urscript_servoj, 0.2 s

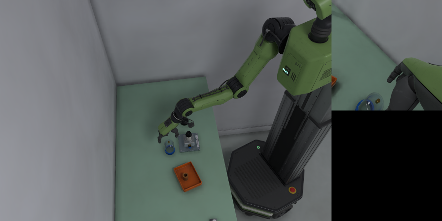R joints 20 5 80 -63 7, 601 -201 131, 0 0 -100, 99 -13 0, 51, tips 16 2 124, 15 92 125, 7 43 74, -10 40 66. Torso joints 854. Camera 883 552 1478, -21 -55 -81, -89 45 -7
servoj([0.3437, 0.0798, 1.3950, -1.1020, 0.1242])
rq_move(120)
set_thumb([0.016, 0.002, 0.124])
set_index([0.015, 0.092, 0.125])
set_middle([0.007, 0.043, 0.074])
set_ring([-0.010, 0.040, 0.066])
set_torso([0.854])

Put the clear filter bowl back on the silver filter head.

servoj([0.3412, 0.0813, 1.3947, -1.0942, 0.1250])
rq_move(121)
set_thumb([0.015, 0.002, 0.124])
set_middle([0.006, 0.043, 0.074])
